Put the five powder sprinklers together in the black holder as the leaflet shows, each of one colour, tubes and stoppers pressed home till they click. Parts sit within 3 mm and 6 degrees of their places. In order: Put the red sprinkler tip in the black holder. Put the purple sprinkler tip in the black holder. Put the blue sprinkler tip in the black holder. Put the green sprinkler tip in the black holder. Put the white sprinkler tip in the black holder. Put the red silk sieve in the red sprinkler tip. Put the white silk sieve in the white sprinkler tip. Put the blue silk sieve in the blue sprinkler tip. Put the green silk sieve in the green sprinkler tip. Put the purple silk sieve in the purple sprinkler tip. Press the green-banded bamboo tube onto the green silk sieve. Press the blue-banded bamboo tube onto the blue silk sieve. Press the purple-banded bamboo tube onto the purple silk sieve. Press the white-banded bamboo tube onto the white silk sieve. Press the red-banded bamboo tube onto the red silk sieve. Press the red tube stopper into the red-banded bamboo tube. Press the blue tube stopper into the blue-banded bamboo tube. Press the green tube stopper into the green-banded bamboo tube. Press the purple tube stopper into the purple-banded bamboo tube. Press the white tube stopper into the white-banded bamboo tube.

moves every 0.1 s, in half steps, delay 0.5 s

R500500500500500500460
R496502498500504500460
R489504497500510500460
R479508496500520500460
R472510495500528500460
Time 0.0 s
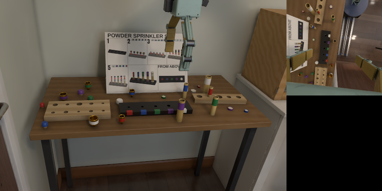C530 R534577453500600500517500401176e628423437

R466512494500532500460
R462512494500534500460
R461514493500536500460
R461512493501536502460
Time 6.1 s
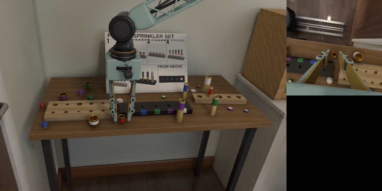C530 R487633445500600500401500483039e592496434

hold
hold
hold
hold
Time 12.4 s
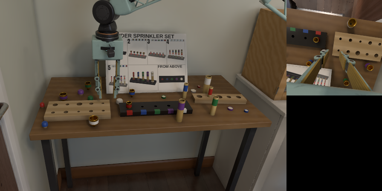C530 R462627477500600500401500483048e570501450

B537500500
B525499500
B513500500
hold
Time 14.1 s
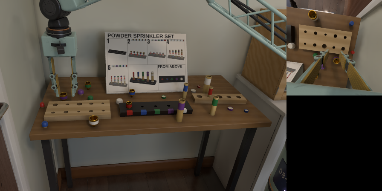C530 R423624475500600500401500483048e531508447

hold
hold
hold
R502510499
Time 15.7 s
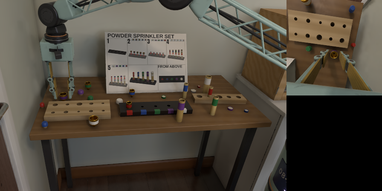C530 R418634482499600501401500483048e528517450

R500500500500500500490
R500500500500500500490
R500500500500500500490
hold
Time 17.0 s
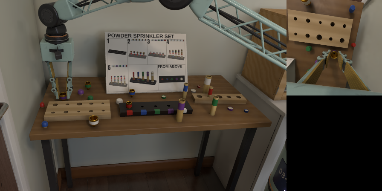C530 R418633482499600501401499483032e528516450

R608494495
R608496495
R607496493
R610498494
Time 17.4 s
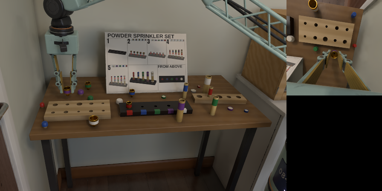C530 R428624482498600501401498483032e536500449

R610500494
R608500495
R605498494
R607496493
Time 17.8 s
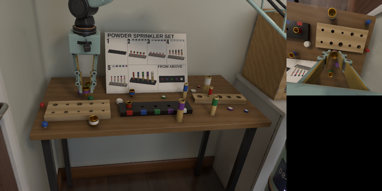C530 R450623481497600501402497483032e550480448

R608496495
R608498495
R606500496
R605500494
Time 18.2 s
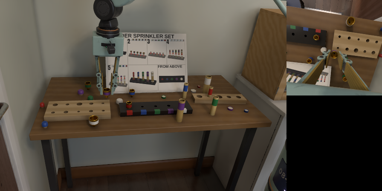C530 R473624480497600501402497483032e563466447

R608498495
R607498493
R607498493
R606500496
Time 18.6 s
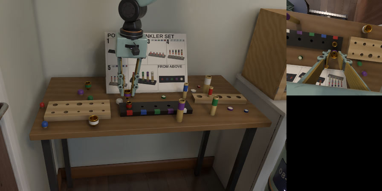C530 R498623478497600501402497483032e576456447

R597498497
R580500498
R554512497
R530522499
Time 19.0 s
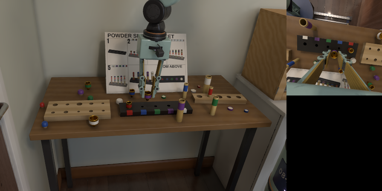C530 R518623477497600501402497483032e588447446

R510522501
R501512502
R497504499
hold
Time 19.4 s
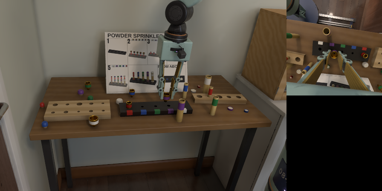C530 R535624476497600501401497483032e597442446

hold
hold
R500502500
R503504501
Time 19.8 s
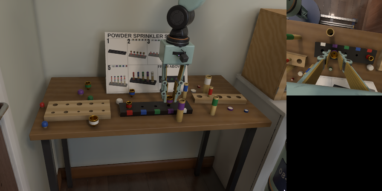C530 R537627477499600501401500483032e595444447

R503506501
R501508502
R500508500
R500510500
R500510500
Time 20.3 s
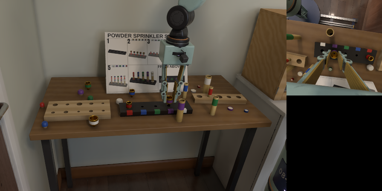C530 R537627476499600501401499483032e595444447

R500512500
R500510500
R500510500
hold
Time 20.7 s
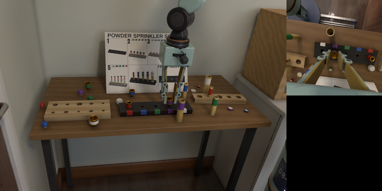C530 R537629477499600501401499483032e593445448

R500504500
hold
hold
R500500500
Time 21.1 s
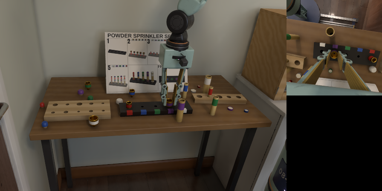C530 R537631477499600501401499483032e592446449

hold
hold
hold
hold
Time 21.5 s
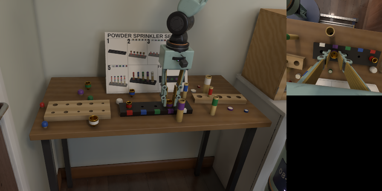C530 R537632477499600501401499483032e592446449

hold
R500500500500500500515
R500500500500500500513
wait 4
R500490500
R500470500
R491454505
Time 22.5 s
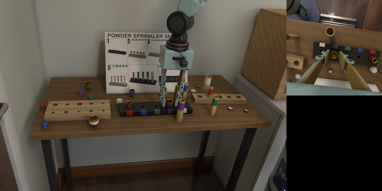C530 R537632477499600501401499483045e592446449

R478450513
R455464526
R431480540
R414496550
R408504556
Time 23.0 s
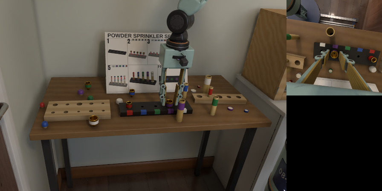C530 R537628477499600501401499483045e595443447

R404502558
R401504557
R407502551
R418504545
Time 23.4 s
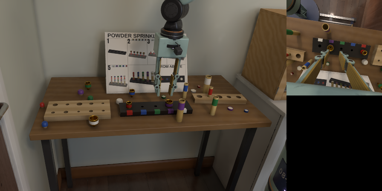C530 R526621483499600501401500483045e591446449

R438510536502500503500
R460524523
R483528510
R495520503
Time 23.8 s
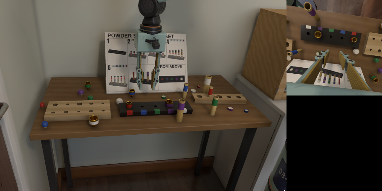C530 R506621494501600500401501483045e580456456

R500510500
hold
R500502500
hold
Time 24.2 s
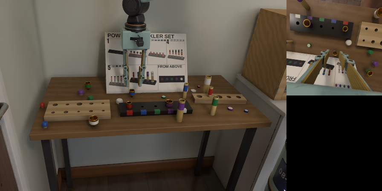C530 R495624501501600500401501483045e573463460

hold
R500510500
R500522500
R498532501
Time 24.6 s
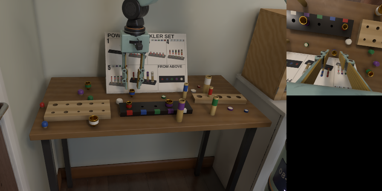C530 R495626501500600500401500483045e573463460

R500532500
R499524498
R501516497
R500508500
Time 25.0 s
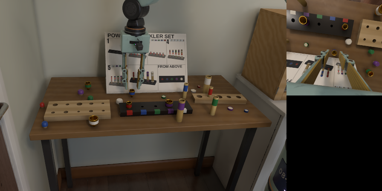C530 R495627501500600500401500483045e572464460

hold
hold
R500498500500500500460
R500500500500500500460
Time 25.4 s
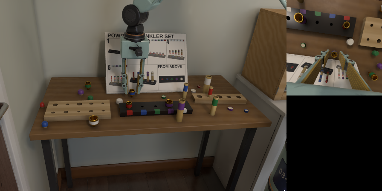C530 R495633501500600500401500483045e570466461

R500500500500500500460
R500500500500500500464
hold
hold
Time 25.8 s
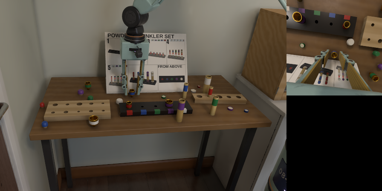C530 R495634501500600500401500483045e569466462

hold
hold
R501482495
R507464484
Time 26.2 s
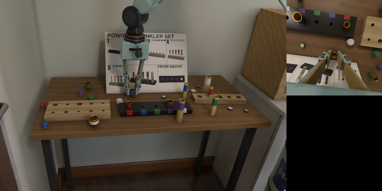C530 R495633501500600500401500483026e569466462

R519458461
R528468437
R538476413
R541478402
R539482408
R534488423
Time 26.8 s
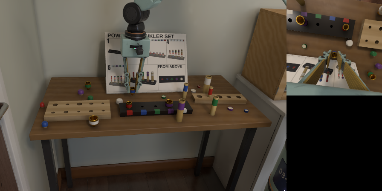C530 R497627496499600501401499483026e573462458

R521504449
R512520472
R504522491
R501516497
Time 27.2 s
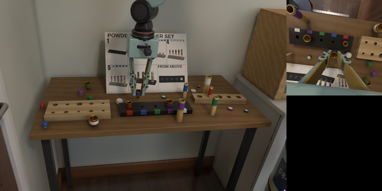C530 R504623479498600502401499483026e580453446

hold
hold
hold
hold
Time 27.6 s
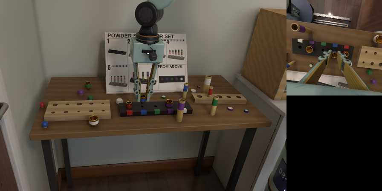C530 R507626471500600501401500483026e580452443

R500504500
R500506500
R500508500
R500508500
R500510500
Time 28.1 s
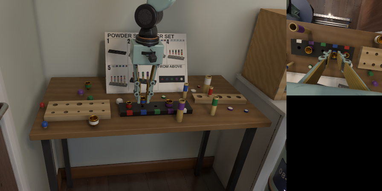C530 R507627471500600500401500483026e579452444

R500512500
R500510500
R500510500
R500510500
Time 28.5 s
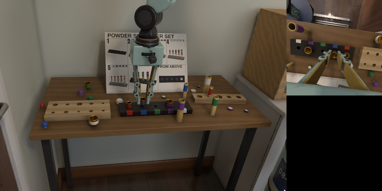C530 R507628471500600500401500483026e578453444

R500510500
R500506500
hold
hold
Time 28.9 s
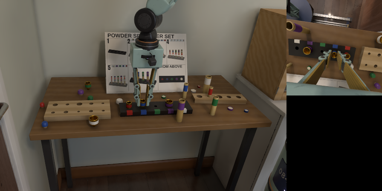C530 R507630471500600500401500483026e577454445

R500500500500500500514
R500500500500500500513
hold
hold
hold
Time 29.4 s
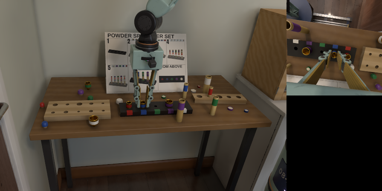C530 R507632471500600500401500483026e576455445

hold
R500490500
R498472501
R491454505500500500506
R479448512
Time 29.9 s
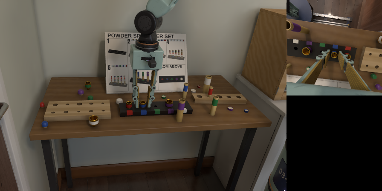C530 R507632471500600500401500483039e576455445

R457460525
R434480541
R417496553
R409500558
R407498559
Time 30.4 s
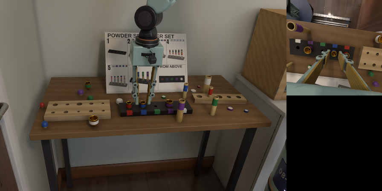C530 R506625472499600501401499483039e580452444

R406500561
R406500561
R405500560
R406500557
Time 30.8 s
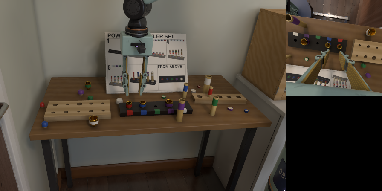C530 R490621482501600500401501483045e572459449

R407500559
R405500560
R405500560
R412504556
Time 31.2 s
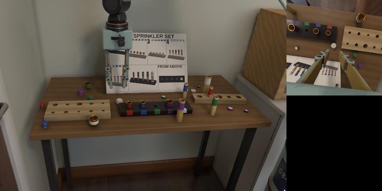C530 R473620493502600499401501483045e561472456

R427510549
R445522537
R466536522
R484538509
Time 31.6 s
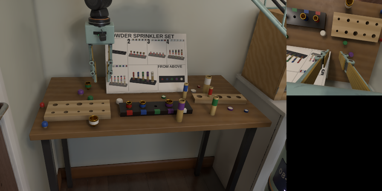C530 R454619505502600499401502483045e549489463

R495526503
R497510499
R499502498
hold
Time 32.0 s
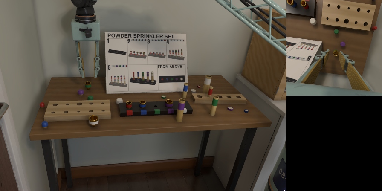C530 R440621514502600499401501483045e541504468

hold
hold
R502512499
R502522496
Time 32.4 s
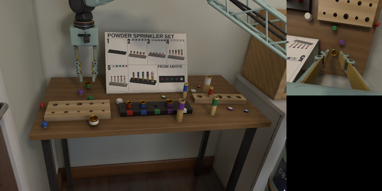C530 R439626514500600500401500483045e541504468

R502530496
R501530497
R500524500
R500516500
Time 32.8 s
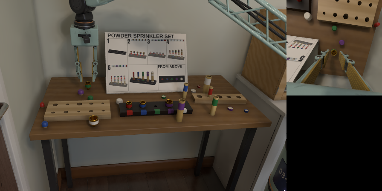C530 R439626514500600500401500483045e541504468

R500506500
hold
hold
R500500500500500500460
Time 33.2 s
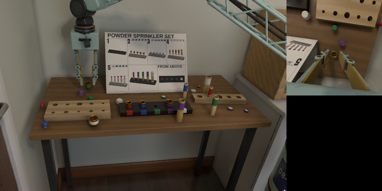C530 R439632513500600500401500483045e540506468

R500500500500500500460
R500500500500500500460
R500500500500500500464
hold
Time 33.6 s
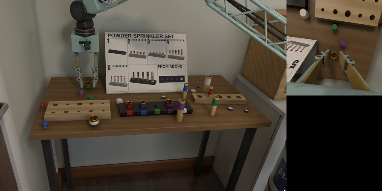C530 R439633513500600500401500483045e540506468

hold
hold
hold
R500480500
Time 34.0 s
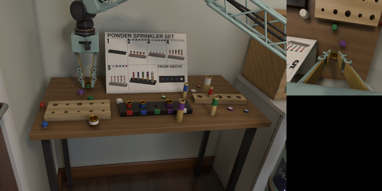C530 R439634513500600500401500483029e540506468

R502456499
R508430498
R517424493
R538438482
R559460470
R582488462
R597500455
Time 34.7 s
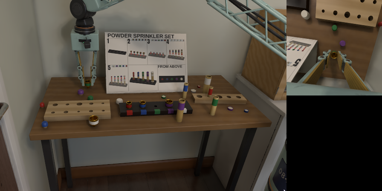C530 R440628513499600501401499483029e542502467

R602506452
R603506450
R602506448
R602508448
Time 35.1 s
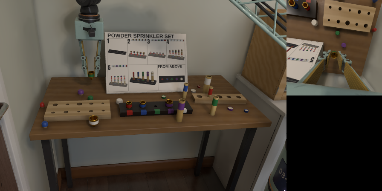C530 R449617509499600501401499483029e551486462

R601506451
R600506453
R602508452
R602510452
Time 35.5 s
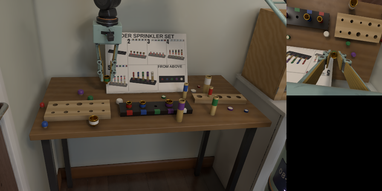C530 R470618499498600502401498483029e564469456

R602510452
R600508453
R592506456
R579506461
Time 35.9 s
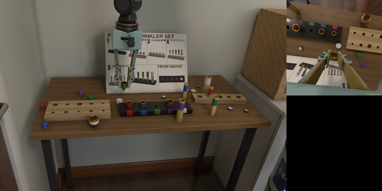C530 R491620489498600501401498483029e576457451

R554514473
R530524487
R511524496
R503514501
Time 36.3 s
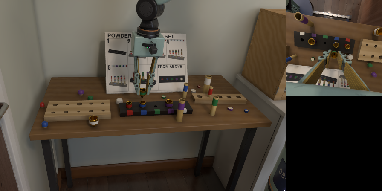C530 R512622479498600501401498483029e586448446

hold
R498502501
hold
hold
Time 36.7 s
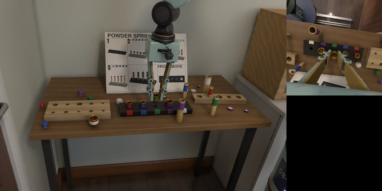C530 R522626474499600501401499483029e588447445

R500500500
R502504499
R502508499
R500510500
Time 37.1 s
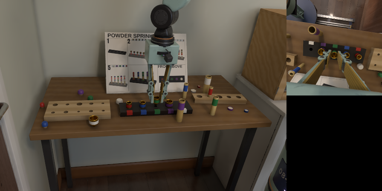C530 R522627474500600500401500483029e587448445

R500510500
R500510500
R500510500
R500510500
R502510499
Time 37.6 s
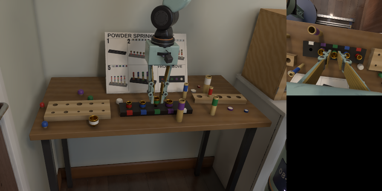C530 R522628474500600500401500483029e586448446

R502512499
R500510500
hold
R500500500
